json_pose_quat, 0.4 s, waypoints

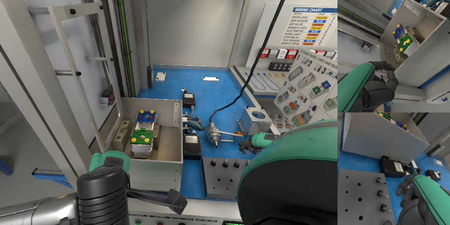R 197 -527 950, 6 2 -100, 97 25 6, 34, tips 16 12 113, 16 78 110, 7 44 74, -9 41 66, -21 39 60. L 319 -62 1073, 26 25 -93, -83 55 -9, 0, tips 33 -78 95, 29 -110 121, 5 -40 64, -10 -37 59, -22 -38 54. Base. Head -36 36. Camera 83 -51 1437, 65 -47 -60, -58 -81 2
{"right": {"position": [0.197, -0.527, 0.950], "rotation": [0.019, 0.613, 0.789, 0.026], "gripper": 0.034, "thumb": [0.016, 0.012, 0.113], "index": [0.016, 0.078, 0.110], "middle": [0.007, 0.044, 0.074], "ring": [-0.009, 0.041, 0.066], "little": [-0.021, 0.039, 0.060]}, "left": {"position": [0.319, -0.062, 1.073], "rotation": [0.177, -0.473, 0.862, 0.046], "gripper": 0.000, "thumb": [0.033, -0.078, 0.095], "index": [0.029, -0.110, 0.121], "middle": [0.005, -0.040, 0.064], "ring": [-0.010, -0.037, 0.059], "little": [-0.022, -0.038, 0.054]}, "base": [0.000, 0.000, 0.000], "head": [-0.621, 0.620]}

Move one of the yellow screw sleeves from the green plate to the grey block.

{"right": {"position": [0.311, -0.455, 1.021], "rotation": [0.051, 0.633, 0.769, 0.072], "gripper": 0.016, "thumb": [0.016, 0.023, 0.106], "index": [0.017, 0.067, 0.108], "ring": [-0.010, 0.041, 0.065], "little": [-0.021, 0.039, 0.059]}, "left": {"position": [0.319, -0.063, 1.073], "index": [0.029, -0.109, 0.121], "ring": [-0.009, -0.038, 0.060]}}
